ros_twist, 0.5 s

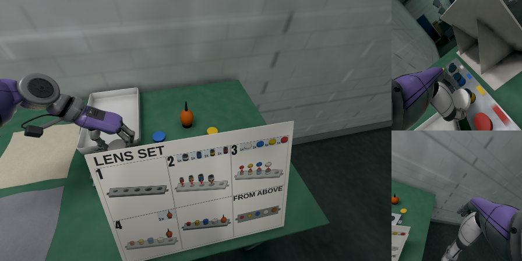R 411 -258 494, 0 0 -100, 100 0 0, 96, tips 15 -12 123, 21 106 124, 4 106 125, -13 107 122. L 391 310 107, 0 0 -100, -34 94 0, 46, tips 15 -14 124, 24 -76 125, 6 -75 125, -10 -44 56. Base. Head 12 50. Camera 139 16 541, 63 13 -77, 21 -98 0

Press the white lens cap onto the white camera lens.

right_twist: {linear: {x: 0.000, y: 0.000, z: 0.000}, angular: {x: 0.00, y: 0.00, z: 0.00}}
right_gripper: {position: 0.096}
right_thumb: {thumb_x: 0.000, thumb_y: 0.000, thumb_z: 0.000}
right_index: {index_x: 0.000, index_y: 0.000, index_z: 0.000}
right_middle: {middle_x: 0.000, middle_y: 0.000, middle_z: 0.000}
right_ring: {ring_x: 0.000, ring_y: 0.000, ring_z: 0.000}
left_twist: {linear: {x: 0.092, y: -0.168, z: 0.003}, angular: {x: 0.01, y: 0.00, z: -0.23}}
left_gripper: {position: 0.032}
left_thumb: {thumb_x: -0.003, thumb_y: 0.023, thumb_z: 0.014}
left_index: {index_x: 0.001, index_y: -0.012, index_z: 0.004}
left_middle: {middle_x: 0.001, middle_y: -0.010, middle_z: 0.006}
left_ring: {ring_x: 0.000, ring_y: 0.000, ring_z: -0.002}
cmd_vel: {linear: {x: 0.000, y: 0.000}, angular: {z: 0.000}}
head: {pan: 0.00, tilt: 0.00}
